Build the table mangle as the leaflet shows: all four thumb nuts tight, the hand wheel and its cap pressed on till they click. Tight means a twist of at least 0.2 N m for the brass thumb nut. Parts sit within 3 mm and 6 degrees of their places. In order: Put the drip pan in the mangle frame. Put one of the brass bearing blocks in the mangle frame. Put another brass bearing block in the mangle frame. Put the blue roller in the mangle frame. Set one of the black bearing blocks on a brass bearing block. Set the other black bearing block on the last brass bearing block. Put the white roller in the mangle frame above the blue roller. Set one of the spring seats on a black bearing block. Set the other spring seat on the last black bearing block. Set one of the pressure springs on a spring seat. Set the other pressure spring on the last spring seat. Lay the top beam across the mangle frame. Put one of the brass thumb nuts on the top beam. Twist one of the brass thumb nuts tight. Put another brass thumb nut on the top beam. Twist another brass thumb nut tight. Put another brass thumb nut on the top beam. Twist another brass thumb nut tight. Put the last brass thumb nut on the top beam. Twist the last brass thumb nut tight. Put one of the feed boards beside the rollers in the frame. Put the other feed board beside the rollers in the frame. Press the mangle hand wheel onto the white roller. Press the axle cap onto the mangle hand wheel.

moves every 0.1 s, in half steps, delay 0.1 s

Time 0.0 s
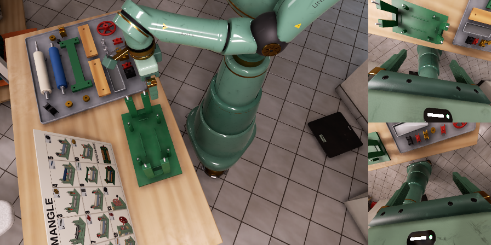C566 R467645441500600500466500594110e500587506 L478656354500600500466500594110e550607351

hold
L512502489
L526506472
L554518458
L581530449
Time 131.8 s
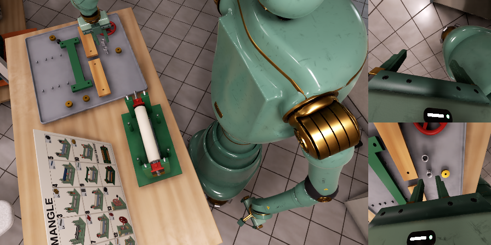C566 R417712441501600500593499537030e480636469 L581816276500600500466500594110e607695285

hold
hold
hold
hold
R501514499
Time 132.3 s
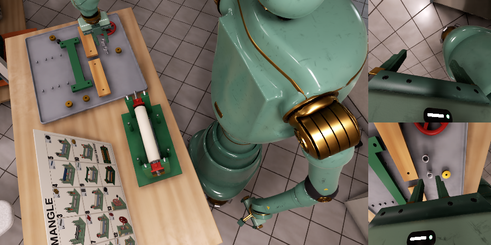C566 R417712441500600500593500537030e480636469 L581816276500600500466500594110e607695285

R501528499
R501538499
R503538500
R501536501
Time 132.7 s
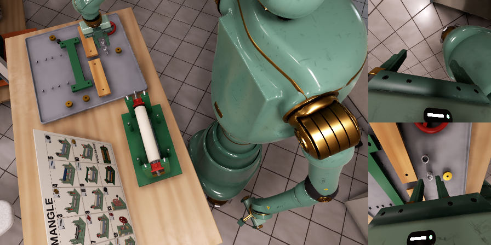C566 R417717441500600500593500537030e480638468 L581816276500600500466500594110e607695285

R501530499
R500522500
R500516500
hold
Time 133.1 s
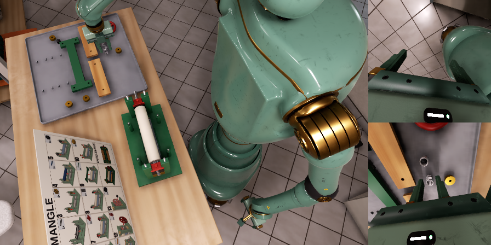C566 R417723441500600500593500537030e479640466 L581816276500600500466500594110e607695285

hold
hold
R500498500500500500494
hold
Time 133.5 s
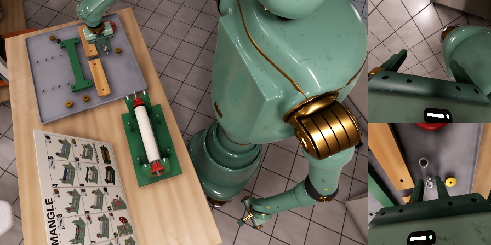C566 R417724441500600500593500537030e479641466 L581816276500600500466500594110e607695285

hold
R500500500500500500494
hold
R501500499500500500494
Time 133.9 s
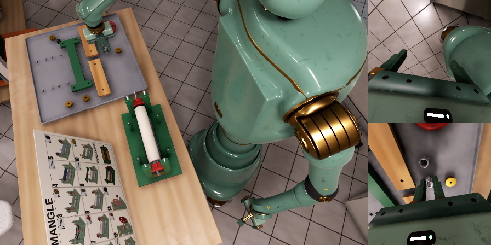C566 R417724441500600500593500537018e479641466 L581816276500600500466500594110e607695285

hold
hold
R500494500
R500488500
